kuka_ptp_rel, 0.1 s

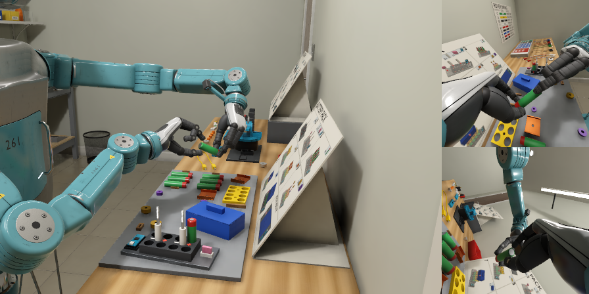R joints 52 13 -69 105 -24 -32 38, 522 139 161, 77 43 -47, 10 65 75, 14, tips 15 26 124, 15 68 125, 7 43 74. L joints 90 31 -77 51 124 -81 -34, 571 166 137, -44 -25 -87, -50 87 0, 5, tips 15 -32 124, 16 -60 126, 7 -45 63. Torso joints 282. Camera 611 -827 442, -3 96 -28, 100 4 2

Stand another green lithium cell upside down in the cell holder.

R: PTP_REL {A1 0.00, A2 -0.09, A3 0.02, A4 -0.18, A5 -0.04, A6 0.10, A7 0.02}
R: GRIP(14.2)
L: PTP_REL {A1 0.00, A2 -0.02, A3 0.00, A4 -0.07, A5 0.01, A6 -0.03, A7 -0.04}
L: GRIP(0.0)
